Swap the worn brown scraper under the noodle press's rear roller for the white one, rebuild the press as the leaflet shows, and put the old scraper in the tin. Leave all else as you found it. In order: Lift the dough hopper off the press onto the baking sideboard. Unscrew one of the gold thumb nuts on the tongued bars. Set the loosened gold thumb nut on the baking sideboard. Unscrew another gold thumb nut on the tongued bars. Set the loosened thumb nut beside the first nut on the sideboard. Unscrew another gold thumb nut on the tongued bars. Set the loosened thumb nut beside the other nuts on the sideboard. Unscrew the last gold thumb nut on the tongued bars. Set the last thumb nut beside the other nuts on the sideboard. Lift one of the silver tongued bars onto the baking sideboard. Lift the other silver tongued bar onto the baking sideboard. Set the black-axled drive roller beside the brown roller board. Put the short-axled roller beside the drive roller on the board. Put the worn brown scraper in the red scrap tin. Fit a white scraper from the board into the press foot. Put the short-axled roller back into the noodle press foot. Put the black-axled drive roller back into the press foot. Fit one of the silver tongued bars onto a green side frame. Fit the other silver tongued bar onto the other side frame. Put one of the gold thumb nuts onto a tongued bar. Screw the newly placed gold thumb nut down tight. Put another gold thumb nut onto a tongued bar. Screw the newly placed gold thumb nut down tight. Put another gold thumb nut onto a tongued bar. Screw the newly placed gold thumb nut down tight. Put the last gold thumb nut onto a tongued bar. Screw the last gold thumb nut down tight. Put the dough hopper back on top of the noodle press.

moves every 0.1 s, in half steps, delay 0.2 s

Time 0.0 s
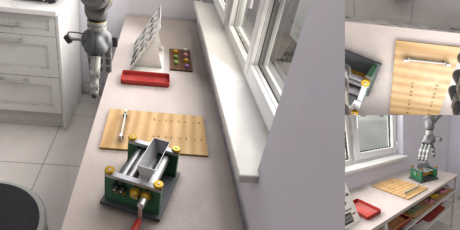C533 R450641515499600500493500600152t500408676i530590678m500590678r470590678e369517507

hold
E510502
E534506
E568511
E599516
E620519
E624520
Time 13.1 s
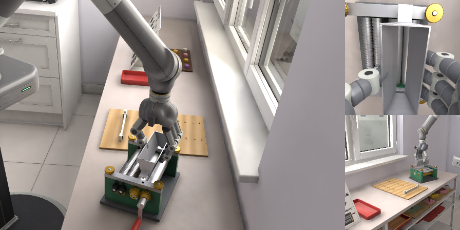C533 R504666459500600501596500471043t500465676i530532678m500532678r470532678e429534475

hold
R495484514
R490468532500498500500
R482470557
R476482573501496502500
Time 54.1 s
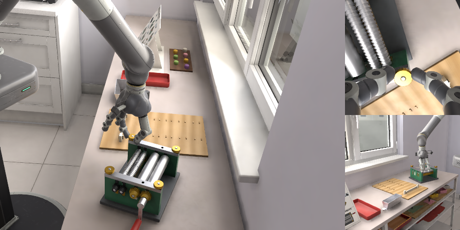C533 R484677486498600497420500561023t500476676i530598676m500522678r470595676e426534460

Rt500502499m500497499
Rt500499500m500501500
Rt500498500m500502500
Rt500497500m500503500
Rt500495500m500504500
Rt500494500i500513492m500504500r500515492
Rt500494500i500516490r500520488
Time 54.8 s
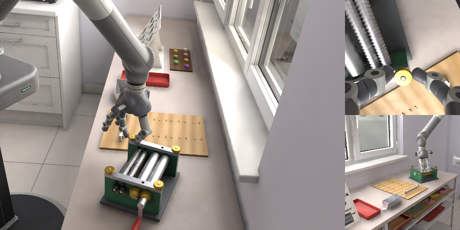C533 R484677486498600497420500561028t500474676i530598676m500525678r470595676e426534461

Ri500516490r500521487
Rt500499500i500515489r500516489
Ri500512491r500511491
Rt500501500i500509493r500507494
hold
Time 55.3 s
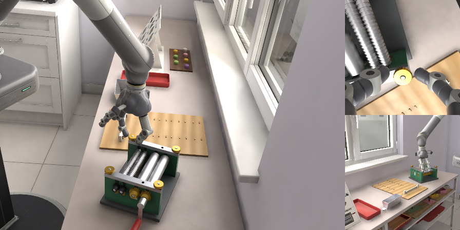C533 R485677486498600497420500560038t500468676i530617663m500529678r470619662e426534460

hold
hold
Ri500500499
hold
Ri500501499
Ri500503497
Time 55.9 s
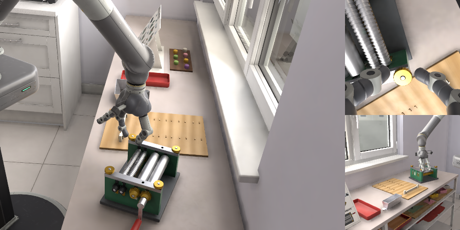C533 R484677486498600497420500561037t500469676i530622660m500529678r470624657e426534460

Ri500503497
R499500498500504500500i500505496
R501500498500526500500i500503497
R504500499500548500500
R504500501500558500500i500504496
R504498499500560500500i500503497
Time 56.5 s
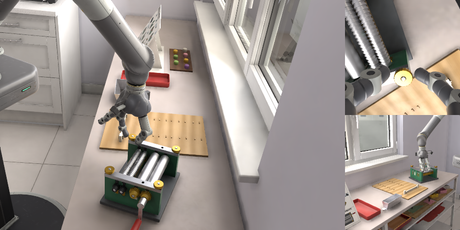C533 R485677485497600498430500571037t500469676i530621660m500529678r470624657e426534462

R504498499500560500500
R503500497500556500500
R501500498500534500500i500503497
hold
R501500498i500503497
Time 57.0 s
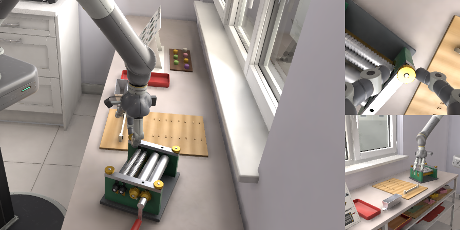C533 R485677486496600500477500597038t500469676i530619662m500530678r470624657e427533465

Ri500506495m500498500
hold
Ri500507493
Ri500503497
Ri500502498m500497499
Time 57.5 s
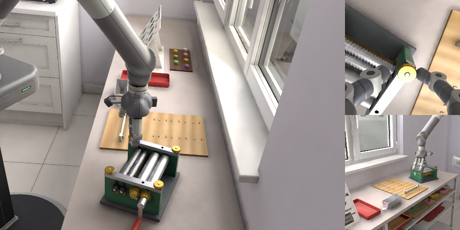C533 R485677485496600500478500598038t500469676i530623659m500530678r470624657e427533465

Ri500504496
Rm500496499
Rt500504500i500503497m500498499
Rt500505500m500499500
hold
Rt500505500m500499500
Rt500504500m500499500
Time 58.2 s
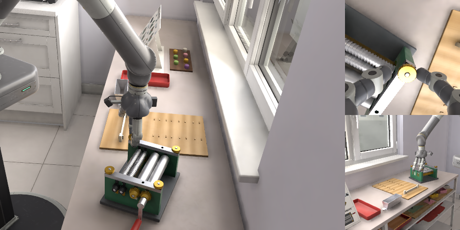C533 R485677485496600500478500598035t500472676i530621660m500531678r470624657e427533465

Rt500504500
Rt500504500
Rt500504500
Rt500504500
Rt500504500
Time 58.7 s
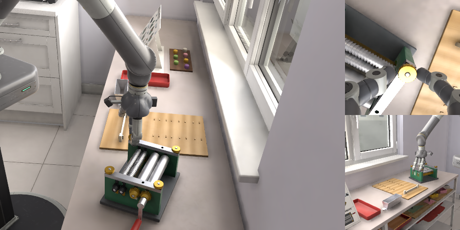C533 R485677485496600500478500598029t500479676i530621660m500531678r470624657e427533465

Rt500504500
Rt500504500
Rt500504500
Rt500503499i500503497m500493498
Rt500509496i500499500m500482495r500494505
Rt500515493i500496503m500472490r500493506
Rt500517492i500494505m500470489r500493506
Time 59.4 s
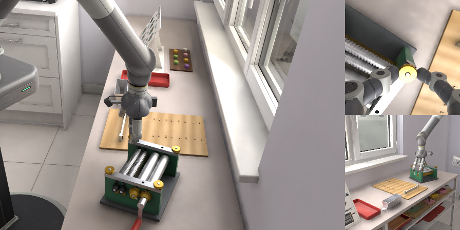C533 R485677485496600500478500598023t500483676i530620661m500530678r470623658e427533465

Rt500517492i500495504m500470489r500492506
Ri500496503r500492506
Ri500496502r500492506
Ri500497502r500492505
Ri500498501r500492505
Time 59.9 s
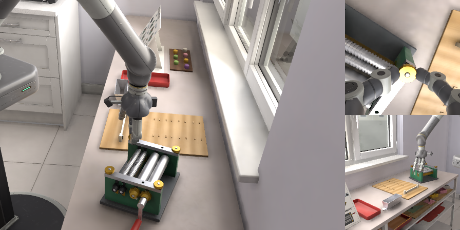C533 R485677485496600500478500598022t500484675i530611668m500529678r470613667e427533465

Ri500495503
Ri500495503r500494504
hold
Ri500496502r500497502
Rr500500499
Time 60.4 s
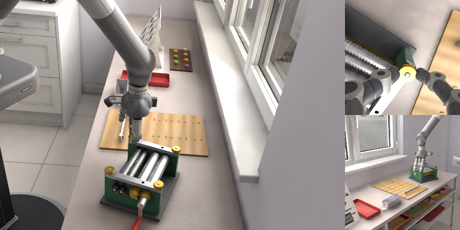C533 R485677485496600500478499598022t500484675i530605672m500529678r470603673e427533465

hold
Ri500497501r500500499
Ri500497501r500496502
Ri500497501r500494503
Ri500496502
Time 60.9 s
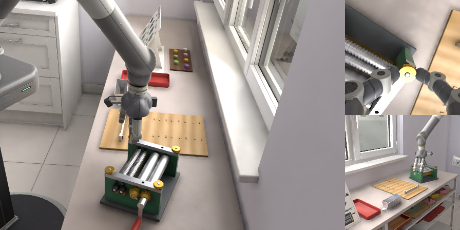C533 R485677485496600500478499598022t500484675i530600674m500529678r470601673e427533465

hold
hold
hold
hold
hold
hold
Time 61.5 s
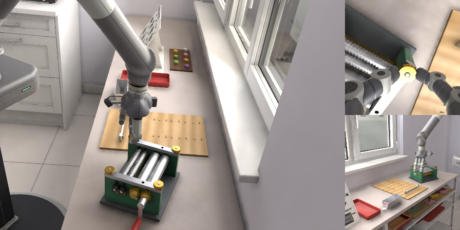C533 R485677485496600500478499598022t500484675i530595676m500529678r470595676e427533465

R500498500500496500500
R500498500500486500500
R500498500500480500500
R500498500500480500500
R500498500500480500500
R499498498500478500500
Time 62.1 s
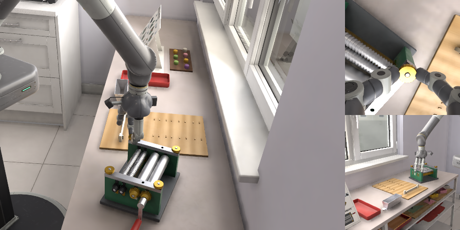C533 R486677485496600499466499594021t500484675i530595676m500529678r470595676e427534464

R499498498500478500500
R500498500500480500500
R498498501500480500500
R498498499500480500500
R498498501500480500500
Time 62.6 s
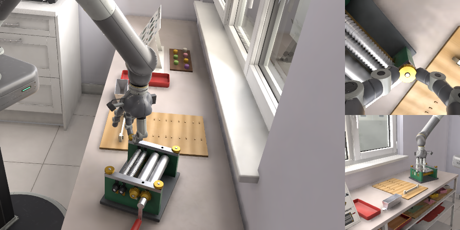C533 R486677486497600499446499584021t500484675i530595676m500529678r470595676e427534462

R498498501500478500500
R498498501500478500500
R501498502500478500500
R501500502499478498500
R501500502499476498500
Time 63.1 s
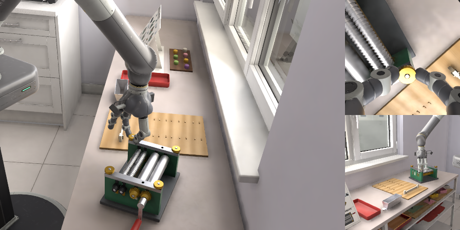C533 R486677485496600497431499572022t500483675i530595676m500528678r470595676e427535461

R501498504502476499500
R503498503502476499500
R501498502502476499500
R501498504502476499500
R503498503501476498500
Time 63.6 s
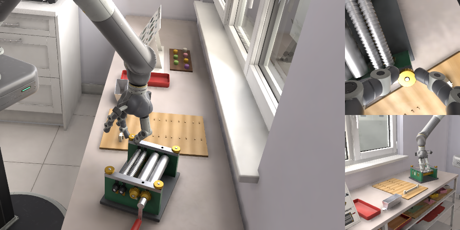C533 R485677484497600496417499556018t500484675i530595676m500525678r470595676e427535460

R502498501501478498500
R502498501502478499500t500518492i500499500r500499500
R503498503502478499500
R501498504502482499500
hold
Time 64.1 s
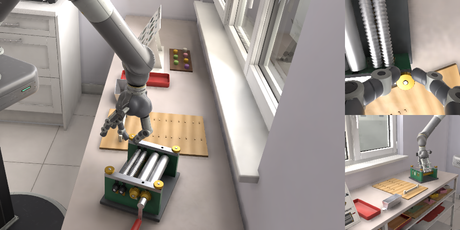C533 R485677483498600496408500540015t500485675i530594677m500523677r470594676e426535458

hold
R500500500500500500500t500514495m500482494
Rt500505498m500494498
Rt500498500m500501500
Rt500495501m500505501
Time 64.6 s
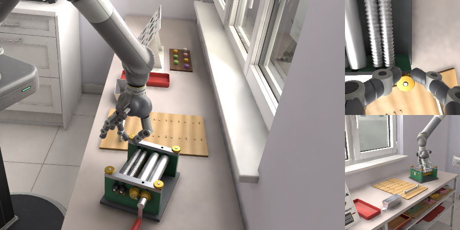C533 R485678483498600496407499537009t500488674i530594676m500520676r470594676e426535457

Rt500494500m500506500
Rt500494500m500506500
Rt500484501i500515492m500510501r500514493
Ri500520489m500507501r500517491
Ri500522486m500503501r500517490
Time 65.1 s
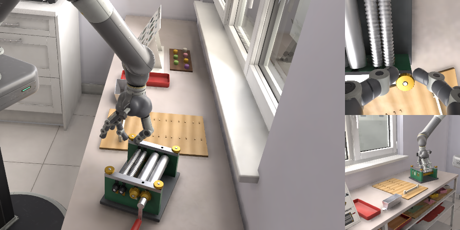C533 R485677483498600496407499537026t500479675i530597675m500528677r470597675e426535457

Rt500495500i500517488m500497500r500516489
Rt500499500i500512491r500514490
Rm500497500r500511492
Ri500503497
Rr500502498
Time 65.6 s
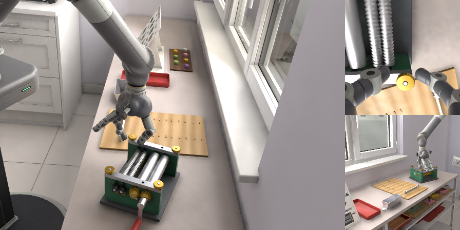C533 R485677483498600496407499537037t500469676i530624658m500529677r470624658e426535457

hold
hold
Rr500503497
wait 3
R500498500
hold
hold
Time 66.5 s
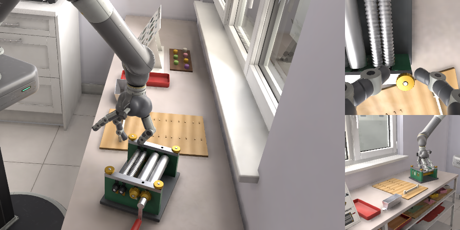C533 R485677483498600496407499537037t500469676i530624657m500529678r470622659e426535457

hold
R498498501
hold
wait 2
R502500499500514500500
R506500500500538500500
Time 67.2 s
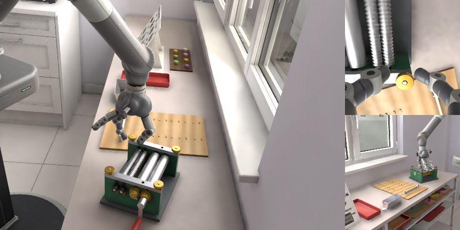C533 R485677483498600496408499538037t500469676i530624657m500529678r470622659e426535457

R508500500500554500500
R508500500500560500500
R506500500500560500500
R508500498500560500500m500496500
R510500497499546498500
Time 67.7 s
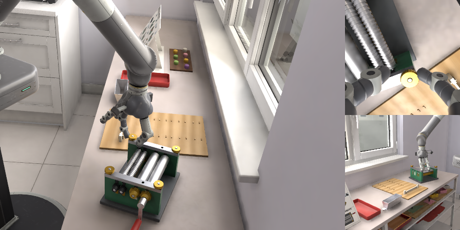C533 R486677484496600498435499576041t500469676i530624657m500533679r470622659e427535460

R510500497499522498500m500492499
Rm500489498
R499500498500496500500m500488497
Rm500486497
Rm500486497
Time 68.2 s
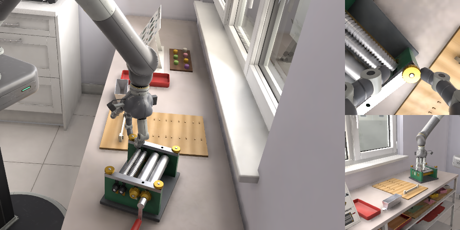C533 R486677484496600499452499588043t500469676i530624657m500535679r470622659e427534462

R501500496m500486497
Rm500485496
R503500495500496500500t500490500m500496497
R502500493500494500500m500497497
R502500493500492500500m500499497
R501498496500492500500m500498498
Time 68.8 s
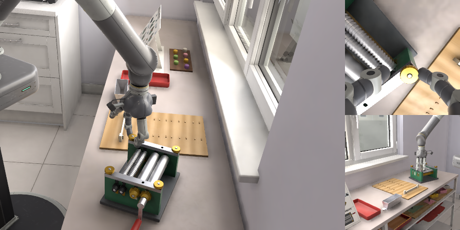C533 R486677484496600499450499587045t500465676i530624657m500534678r470622659e427534462

R499498496500492500500
R499500498500490500500m500498499
R499500498500490500500m500498500
R499500498500492500500
R499500498500492500500m500499500
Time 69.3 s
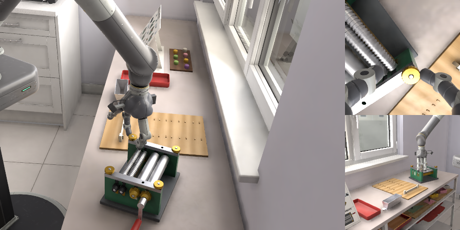C533 R486677484496600498443499582054t500459676i530624657m500537677r470622659e427535461

R499500498500494500500m500499500
hold
hold
Rm500499501
hold
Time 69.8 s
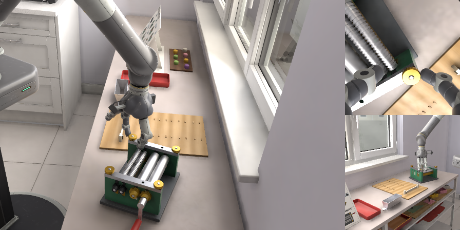C533 R486677484496600498440499580057t500459676i530624657m500539678r470622659e427535461

hold
hold
Rm500499500
hold
hold
Rm500499500
Rm500500499
Rm500501500
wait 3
R500500500500506500500
R502500499500516500500
R502500499500524500500
R502500499500520500500
R504500499500510500500
hold
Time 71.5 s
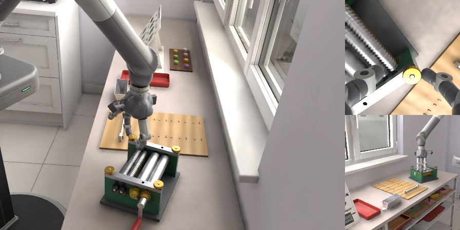C533 R486677484495600499450499587057t500459676i530624657m500539678r470622659e427535462

R502500499
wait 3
Rm500499499
hold
Rm500498499
Rm500498500
Rt500505500m500500501r500503497
hold
hold
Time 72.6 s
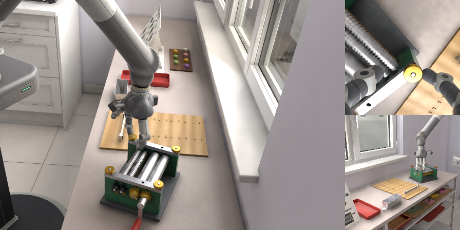C533 R487677484495600499452499588057t500459676i530624657m500540678r470622659e427535462

Rt500505500r500503497
Rt500505500
Rt500505500
Rt500505500
Rt500505500
Rt500505500
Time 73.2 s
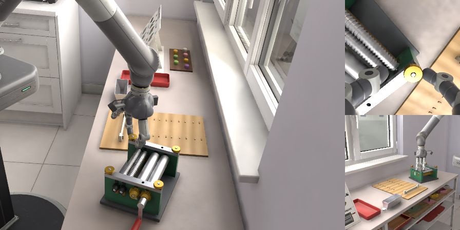C533 R487677484495600499452499588050t500467676i530624657m500540679r470621660e427535462

Rt500505500
Rt500504500
Rt500504500
Rt500504500
Rt500504500
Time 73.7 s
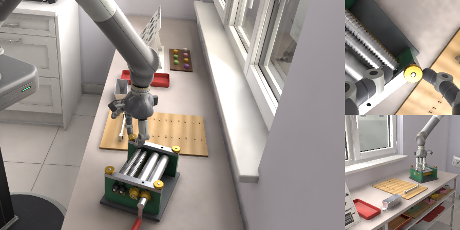C533 R487677484495600499452499588043t500474676i530624657m500540679r470621660e427535462

Rt500504500
Rt500504500
Rt500504500
Rt500504500
Rt500504500
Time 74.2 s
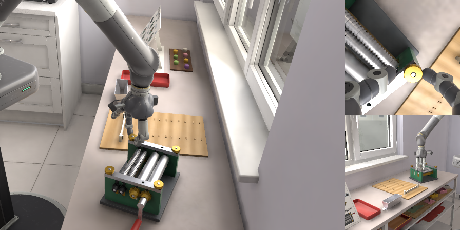C533 R487677484495600499452499588038t500479676i530624657m500540679r470621660e427535462

Rt500504500
Rt500504500
Rt500504500
Rt500504500
Rt500504500
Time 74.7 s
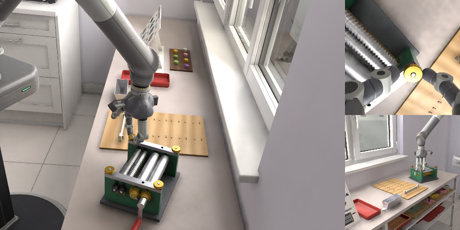C533 R487677484495600499452499588032t500485676i530624657m500540679r470621660e427535462

Rt500504500
Rt500499500m500498499
Rt500507496i500497503m500483496r500502498
Rt500519490i500495504m500465489r500499501
Rt500529483i500493506m500449478r500496503
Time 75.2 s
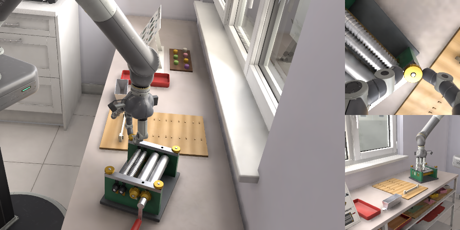C533 R487677484495600499452499588026t500489675i530624657m500539678r470621661e427535462

Rt500530481i500492506m500447475r500493505
Rt500530481i500492506r500492506
Ri500492506m500447475r500492506
Ri500492505r500492505
R500498500i500492505r500493504
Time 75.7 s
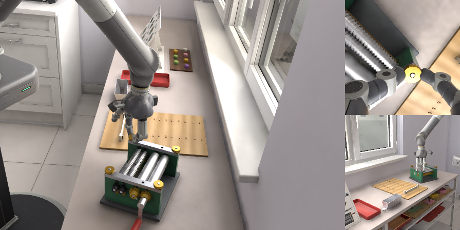C533 R487677484495600499452499588020t500492674i530613666m500536677r470612667e428535462

Ri500492505
Ri500492505r500494503
Ri500492504r500493503
Ri500492504r500493503
Ri500494503r500494503
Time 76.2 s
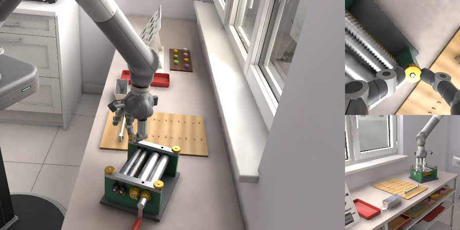C533 R487677484495600499452499588020t500492674i530601673m500536677r470601673e428535462

hold
hold
hold
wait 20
R500498500500496500500
R500498500500486500500
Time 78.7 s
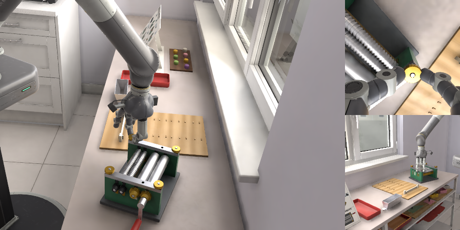C533 R487677484495600499452499588020t500492674i530595676m500536677r470595676e428535462

R500498500500480500500
R499498498500480500500
R498498499500480500500
R500498500500478500500
R500498500500476500500
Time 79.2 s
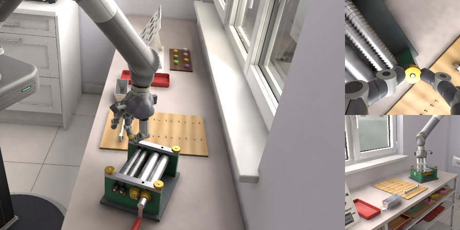C533 R487677484495600498439498579021t500492674i530595676m500536677r470595676e428535460

R500498500499476498500
R501498502501476498500
R501498502502476499500
R501498502502476499500
R501498502502476499500
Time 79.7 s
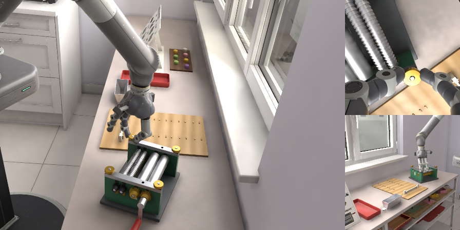C533 R487677483496600496423499564020t500492674i530595676m500535677r470595676e428536460

R505498503500510500500
hold
R506498507499506498500
hold
hold
